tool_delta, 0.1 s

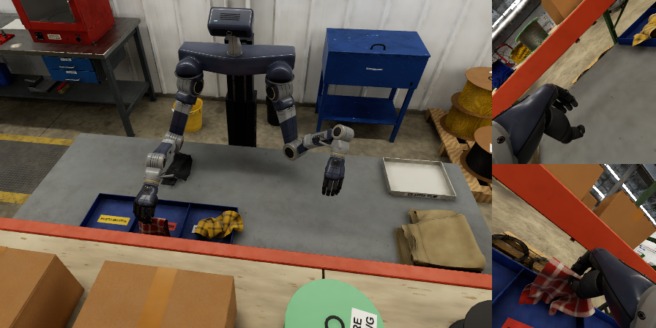R -398 1052 763, -6 90 -43, -14 -43 -89, 1, tips 15 43 122, 21 59 125, 5 59 125, -13 55 122, -27 57 109. L 322 1026 898, -5 99 -15, 33 16 93, 40, tips 15 -20 125, 21 -75 126, 4 -75 125, -13 -75 122, -28 -77 110. Base. Camera 1183, -1 70 71, 100 2 0

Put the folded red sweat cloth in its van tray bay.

R500487503497500500499t502514494i500491497m500495498r500501500 L500500500500500500501t500500500i500500500m500500500r500500500l500500500 B500500500
